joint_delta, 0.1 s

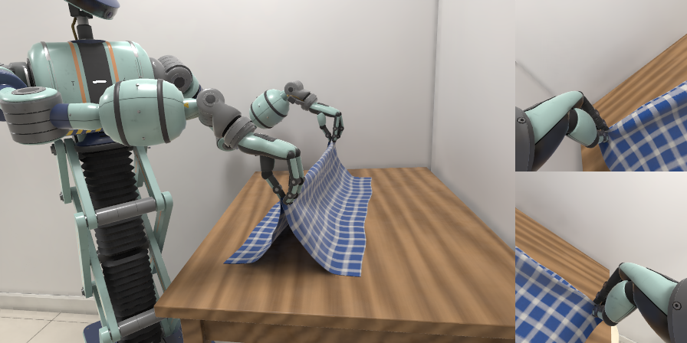R joints 79 -5 -86 61 49 -49 38, 652 198 900, 17 9 -98, 77 61 19, 0, tips 16 33 124, 21 48 125, 5 48 126, -12 47 121. L joints -25 37 65 114 46 -79 7, 290 683 900, 14 7 -99, -78 -61 -15, 0, tips 15 -39 125, 22 -50 126, 4 -49 125, -12 -47 122. Torso joints 361. Camera 1162 -198 1117, -81 53 -25, 56 83 -8

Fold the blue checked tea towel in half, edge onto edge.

R520509523485499534466500t504538481i496477488m500487493r500500500 L522510503553480477553500t506460477i496524487m501511494r500499500
